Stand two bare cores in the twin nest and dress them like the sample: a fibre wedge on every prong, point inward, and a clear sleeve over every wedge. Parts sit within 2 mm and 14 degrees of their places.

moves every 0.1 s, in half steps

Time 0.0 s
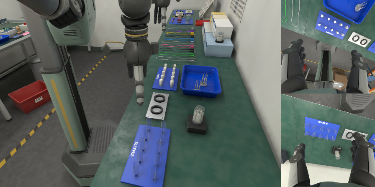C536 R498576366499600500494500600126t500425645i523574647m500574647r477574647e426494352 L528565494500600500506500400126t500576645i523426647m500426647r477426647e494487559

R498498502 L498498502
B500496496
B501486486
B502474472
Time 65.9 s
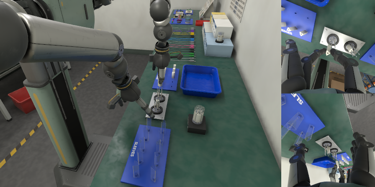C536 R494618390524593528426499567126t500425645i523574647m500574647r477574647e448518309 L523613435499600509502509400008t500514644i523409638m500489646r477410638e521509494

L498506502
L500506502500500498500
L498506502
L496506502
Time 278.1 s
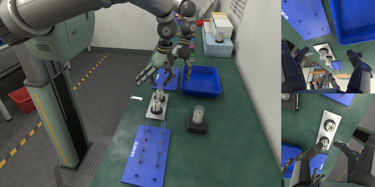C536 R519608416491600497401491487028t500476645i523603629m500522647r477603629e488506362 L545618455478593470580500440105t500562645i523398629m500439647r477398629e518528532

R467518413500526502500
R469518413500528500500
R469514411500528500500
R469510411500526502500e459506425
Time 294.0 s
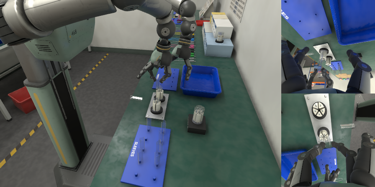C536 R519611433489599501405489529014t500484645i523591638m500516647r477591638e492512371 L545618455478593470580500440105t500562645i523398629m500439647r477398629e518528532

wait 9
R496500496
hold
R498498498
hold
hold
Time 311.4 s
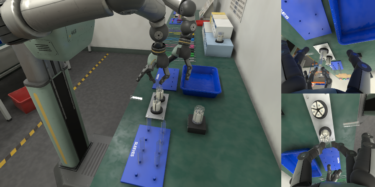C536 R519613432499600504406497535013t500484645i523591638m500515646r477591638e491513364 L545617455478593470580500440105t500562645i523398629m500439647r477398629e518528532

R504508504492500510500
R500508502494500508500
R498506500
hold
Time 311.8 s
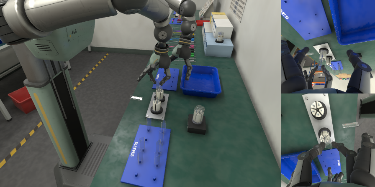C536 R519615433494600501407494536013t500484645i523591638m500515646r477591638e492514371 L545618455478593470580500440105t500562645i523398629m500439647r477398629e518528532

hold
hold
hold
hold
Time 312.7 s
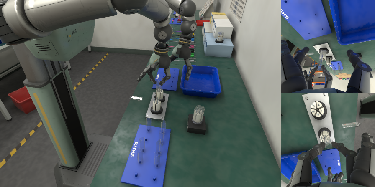C536 R519615433494600501407494536013t500484645i523591638m500516646r477591638e492514371 L545617455478593470580500440105t500562645i523398629m500439647r477398629e518528532

R496508496
R496510496
R498510498
R498506498
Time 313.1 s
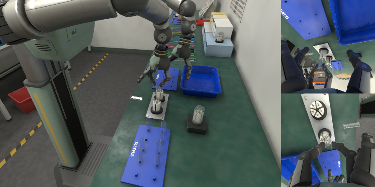C536 R519617433494600501407494536013t500484645i523591638m500516646r477591638e493515370 L545617455478593470580500440105t500562645i523398629m500439647r477398629e518528532

hold
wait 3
Rt500502499m500495499
Rt500501500m500498500
Rt500499500m500500499
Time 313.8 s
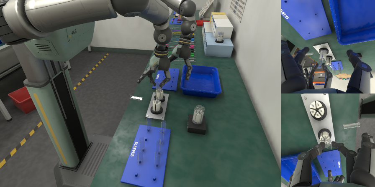C536 R519617432494600501407494536014t500484645i523591638m500516647r477591638e493515370 L545617455478593470580500440105t500562645i523398629m500439647r477398629e518528532

Rm500501500
Rt500499500
Rt500499500m500501500
Rt500497500m500502500
Rt500496500m500504500
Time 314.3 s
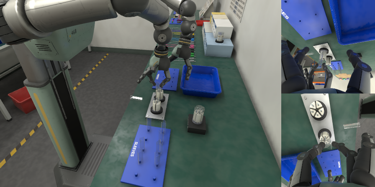C536 R519617432494600501407494536017t500482645i523591638m500518647r477591638e493515370 L545617455478593470580500440105t500562645i523398629m500439647r477398629e518528532

Rt500496500i500502499m500503500r500502499
Ri500507495r500507495
Ri500508493r500508493
Ri500505496r500505496
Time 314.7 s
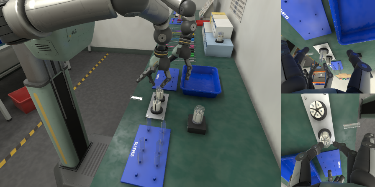C536 R519617432494600501407494536024t500478645i523596635m500520647r477596635e493515370 L545617455478593470580500440105t500562645i523398629m500439647r477398629e518528532

Ri500504497r500504497
Ri500503498r500503498
Ri500504496r500504496
Ri500504496r500504496
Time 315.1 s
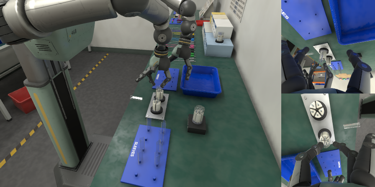C536 R519617432494600501407494536024t500478645i523598633m500520647r477598633e493515370 L545617455478593470580500440105t500562645i523398629m500439647r477398629e518528532

hold
Ri500504496r500504496
R498494498
R498490498
R496486498
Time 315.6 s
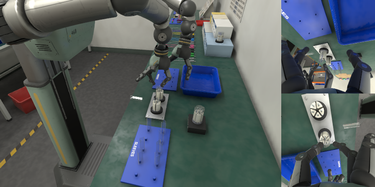C536 R519617432494600501407494536024t500478645i523598633m500520647r477598633e493515370 L545617455478593470580500440105t500562645i523398629m500439647r477398629e518528532

R496482498r500507494
R496478498i500504496
R496478500r500504496e496482502
R496486500
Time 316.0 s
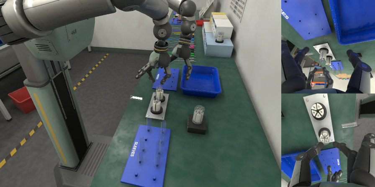C536 R519613432494600501407494536024t500478645i523598634m500520647r477603629e492512370 L545617455478593470580500440105t500562645i523398629m500439647r477398629e518528532

hold
Rr500504497
R498498498i500504496r500504496
hold
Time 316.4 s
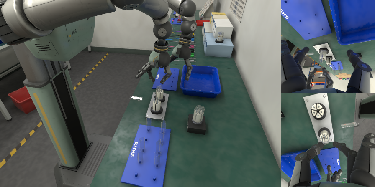C536 R519612432494600501407494536024t500478645i523597634m500520647r477602630e492511370 L545617455478593470580500440105t500562645i523398629m500439647r477398629e518528532

Rr500501499
hold
Ri500504497
Rt500499500
R498498490500498500500t500497500m500503500
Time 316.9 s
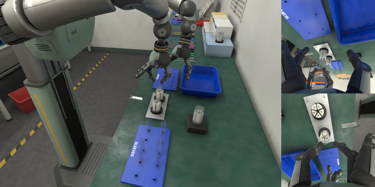C536 R519612432494600501407494536025t500478645i523599633m500520647r477603629e492511370 L545617455478593470580500440105t500562645i523398629m500439647r477398629e518528532

R497498478500496500500i500504496
R498498456500488500500
R498502432500478502500i500504497
R497506416500470502500i500502498
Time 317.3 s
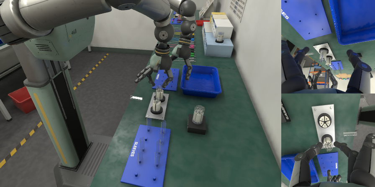C536 R519612421493600500403493524030t500476645i523600631m500523647r477603629e490510363 L545617455478593470580500440105t500562645i523398629m500439647r477398629e518528532

R497506412502466502500i500504496
R497506410500466502500i500502498
R497508412500466502500
R497508412500466502500e476488457
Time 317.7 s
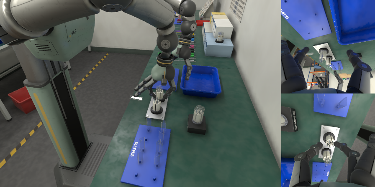C536 R519615401491600498400491498030t500475645i523603629m500523647r477603629e485508351 L545617455478593470580500440105t500562645i523398629m500439647r477398629e518528532

R499506410500466502500
R499504412500466502500
R499504414500466504500
R498508430500474502500
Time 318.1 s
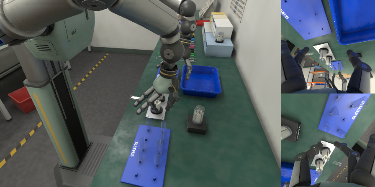C536 R519616383490599496404489473030t500475645i523603629m500523647r477603629e479506342 L545617455478593470580500440105t500562645i523398629m500439647r477398629e518528533

R496514448500482500500
R499512466498490500500e495518484
R501508476498496500500
R500504486500498500500
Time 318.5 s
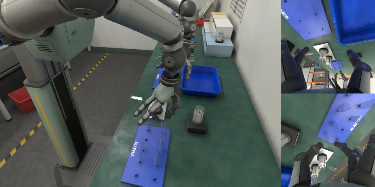C536 R519618376490599496406489467030t500475645i523603629m500523647r477603629e477508337 L545617455478593470580500440105t500562645i523398629m500439647r477398629e518528533

hold
R498498500
hold
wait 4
R498500502
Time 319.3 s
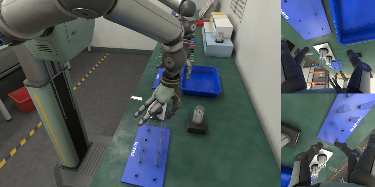C536 R519619375490599496407489466030t500475645i523603629m500523647r477603629e477508337 L545617455478593470580500440105t500562645i523398629m500439647r477398629e518528533

hold
hold
hold
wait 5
R498510500
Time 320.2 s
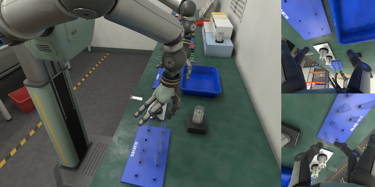C536 R519619376490599496407489466030t500475645i523603629m500523647r477603629e477508337 L545617455478593470580500440105t500562645i523398629m500439647r477398629e518528532

R498520498
R498522498
R498518500500502500500
R498514500
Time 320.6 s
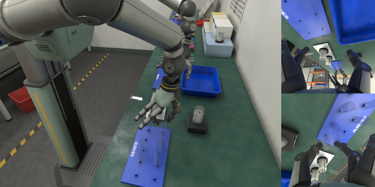C536 R519623375490599496406489467030t500475645i523603629m500523647r477603629e478511337 L545617455478593470580500440105t500562645i523398629m500439647r477398629e518528532

R496512500
R496508500
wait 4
R498498498
hold
R498498498
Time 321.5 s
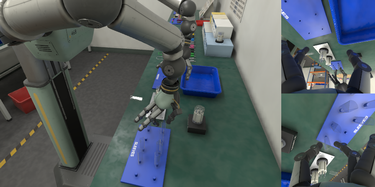C536 R519625375490599496406489467030t500475645i523603629m500523647r477603629e479512337 L545617455478593470580500440105t500562645i523398629m500439647r477398629e518528533

R500498498
hold
hold
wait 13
R496498502
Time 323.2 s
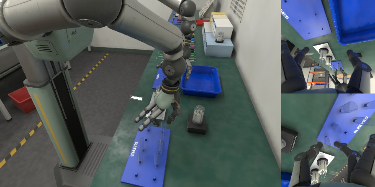C536 R519625375490599496406489467030t500475645i523603629m500523647r477603629e479512337 L545617455478593470580500440105t500562645i523398629m500439647r477398629e518528533

hold
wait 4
Rt500504500m500496500
Rt500506500m500494500
hold
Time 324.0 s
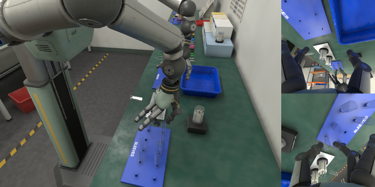C536 R519625375490599496406489467023t500479645i523603629m500520647r477603629e479512337 L545617455478593470580500440105t500562645i523398629m500439647r477398629e518528533

Rt500506500m500494500
Rt500506500m500494500
Rt500506500m500494500
Rt500502499m500498499
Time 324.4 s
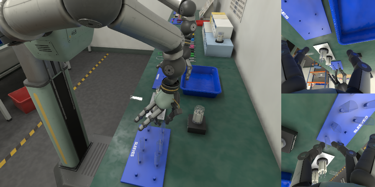C536 R519625375490599496406489467015t500483646i523603629m500516648r477603629e479512337 L545617455478593470580500440105t500562645i523398629m500439647r477398629e518528533

Rt500503498i500496503m500494497r500497503
Ri500494505r500494505
Rt500505499i500494505m500492498r500494505
Rt500505499i500495504
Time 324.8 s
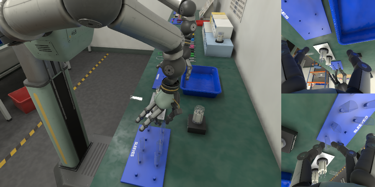C536 R519625375490599496406489467014t500483645i523597633m500515647r477597634e479512337 L545617455478593470580500440105t500562645i523398629m500439647r477398629e518528533

Ri500495504r500495503
Ri500495504m500493498r500495503
Ri500496503r500495503
hold
hold
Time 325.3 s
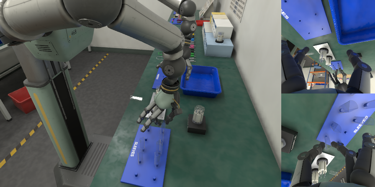C536 R519625375490599496406489467014t500483645i523592637m500515647r477592637e479512337 L545617455478593470580500440105t500562645i523398629m500439647r477398629e518528533

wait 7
R498496500
R498490500
R498484500
R498480500
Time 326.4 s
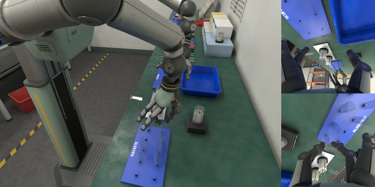C536 R519623375490599496406489467014t500483645i523592638m500515647r477591637e478511337 L545617455478593470580500440105t500562645i523398629m500439647r477398629e518528533

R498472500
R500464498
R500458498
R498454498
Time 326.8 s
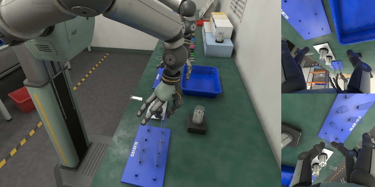C536 R520615375490599496406489467014t500483645i523592638m500515647r477591637e476507337 L545617455478593470580500440105t500562645i523398629m500439647r477398629e518528533

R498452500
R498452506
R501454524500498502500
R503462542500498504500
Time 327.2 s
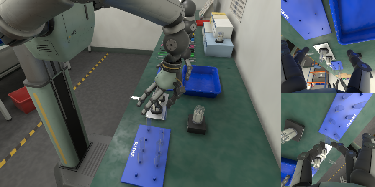C536 R520605379489599496407489466014t500483645i523592638m500515647r477591637e475502338 L545617454478593470580500440105t500562645i523398629m500439647r477398629e518528532

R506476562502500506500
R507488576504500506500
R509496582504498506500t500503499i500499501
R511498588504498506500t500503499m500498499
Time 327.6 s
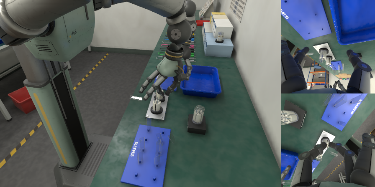C536 R522603395485599498407485465003t500488644i523592638m500509645r477591637e481502348 L545617455478593470580500440105t500562645i523398629m500439647r477398629e518528532

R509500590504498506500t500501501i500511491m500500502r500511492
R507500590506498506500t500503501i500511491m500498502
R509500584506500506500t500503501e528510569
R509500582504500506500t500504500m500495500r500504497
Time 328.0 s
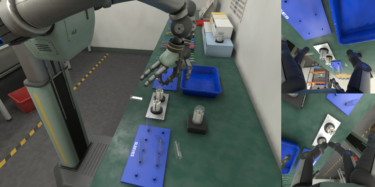C536 R524603415480598501409481464000t500490645i523601630m500507647r477602630e488504362 L545617455478593470580500440105t500562645i523398629m500439647r477398629e518528532

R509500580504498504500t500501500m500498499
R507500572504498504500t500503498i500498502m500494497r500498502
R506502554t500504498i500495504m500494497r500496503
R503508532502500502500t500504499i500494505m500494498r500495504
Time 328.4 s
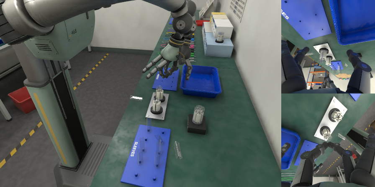C536 R526603428477597503409480463000t500491644i523600631m500506646r477601631e491507376 L545618455478593470580500440105t500562645i523398629m500439647r477398629e518527532

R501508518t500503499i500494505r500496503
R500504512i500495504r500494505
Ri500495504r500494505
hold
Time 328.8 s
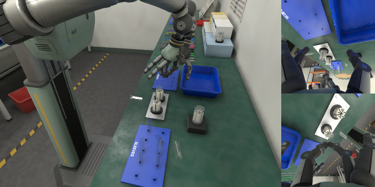C536 R527605431476597503410479463000t500491645i523593637m500505647r477594636e492508379 L545617455478593470580500440105t500562645i523398629m500439647r477398629e518527532

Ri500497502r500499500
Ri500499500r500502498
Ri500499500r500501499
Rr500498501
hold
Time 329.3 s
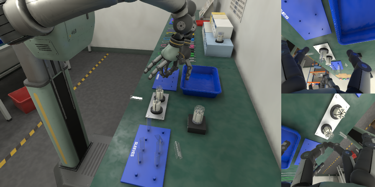C536 R527605431477597503410479463000t500491645i523591638m500505647r477592637e492508379 L545617455478593470580500440105t500562645i523398629m500439647r477398629e518527532

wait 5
R496498498
hold
hold
hold
hold
R494498488500498500500t500502499m500496498r500501500
R489498472500496498500t500495500i500505497m500504499r500505497
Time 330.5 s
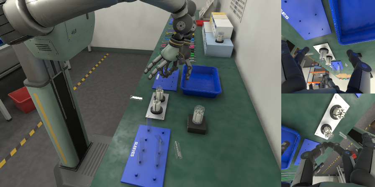C536 R526605431476597503410479462000t500491645i523591638m500505647r477591638e492508378 L545617455478593470580500440105t500562645i523398629m500439647r477398629e518527532

R478502449500492496500t500487500i500510493m500514500r500509493
R469504429500488496500t500485500i500511492m500517500r500510492
R465508415500486496500
R467512413498482496500
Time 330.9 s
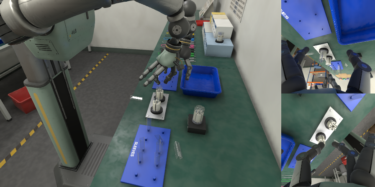C536 R521606416479598501413482455023t500479645i523602630m500520646r477602630e489506364 L545617455478593470580500440105t500562645i523398629m500439647r477398629e518527532

R465514413498482496500
R465512415498482494500t500498500
R465510413498482494500e468486439
R465512411498482496500
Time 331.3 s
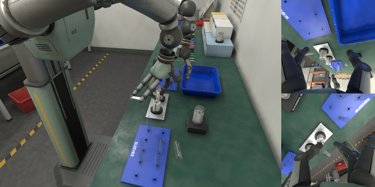C536 R514609397484599497419485443029t500476645i523602629m500523647r477603629e482503349 L545618455478593470580500440105t500562645i523398629m500439647r477398629e518528532

R465512411498482496500
R465512405498482494500
R465514405498482494500
R463518405498482494500e451518430
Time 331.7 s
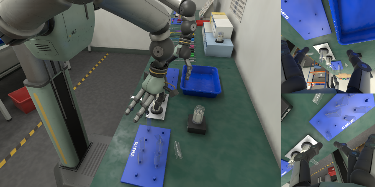C536 R507612377488599494427487433030t500475645i523602629m500523647r477603629e473502334 L545617455478593470580500440105t500562645i523398629m500439647r477398629e518528532

R463516407498482494500
R465514415498482496500
R472512435498486496500
R479514459498492498500e471522467
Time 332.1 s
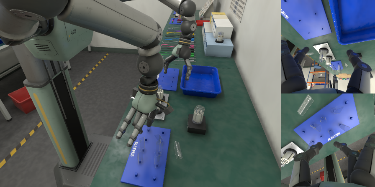C536 R500616359493599492436489424030t500475645i523602629m500523647r477603629e461505321 L545617454478593470580500440105t500562645i523398629m500439647r477398629e518527532

R485512473498494498500
R487510482e487522482
R494504490
hold
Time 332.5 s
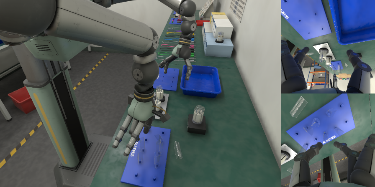C536 R498618354494599491438489422030t500475645i523602629m500523647r477603629e457509316 L545617454478593470580500440105t500562645i523398629m500439647r477398629e518528532

hold
R498498502
hold
hold
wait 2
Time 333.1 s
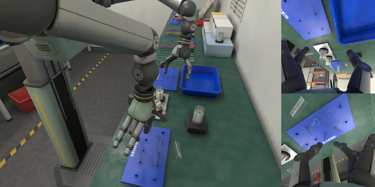C536 R498618354494599491438489423030t500475645i523602629m500523647r477603629e458509317 L545617454478593470580500440105t500562645i523398629m500439647r477398629e518528532

R498498502
hold
R500498502
hold
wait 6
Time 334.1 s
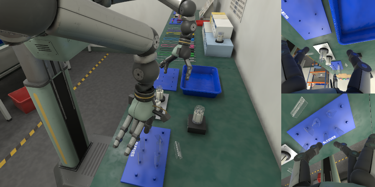C536 R499618355494599491438489423030t500475645i523602629m500523647r477603629e458509317 L545617455478593470580500440105t500562645i523398629m500439647r477398629e518528532

R498508502500498500500
R498518502500496500500
R498520500
R498518500500498498500
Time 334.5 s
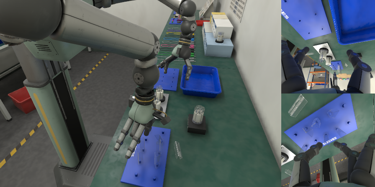C536 R499622355494599491439489421030t500475645i523602629m500523647r477603629e459511317 L545617455478593470580500440105t500562645i523398629m500439647r477398629e518528532

R500516500
R498514500
R498510500
R500508500
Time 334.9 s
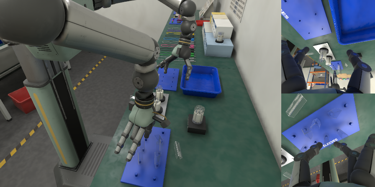C536 R499625355494599491440489421030t500475645i523602629m500523647r477603629e460513317 L545617454478593470580500440105t500562645i523398629m500439647r477398629e518528532

hold
hold
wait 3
Rt500503500m500497500
Rt500505500m500495500
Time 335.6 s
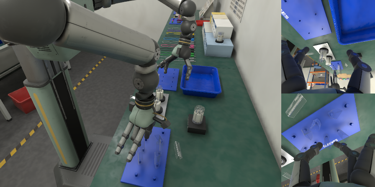C536 R499625355495599491440489421028t500476645i523602629m500522647r477603629e460513317 L545617455478593470580500440105t500562645i523398629m500439647r477398629e518528532

hold
Rt500505500m500495500
Rt500505500m500495500
Rt500505500m500495500
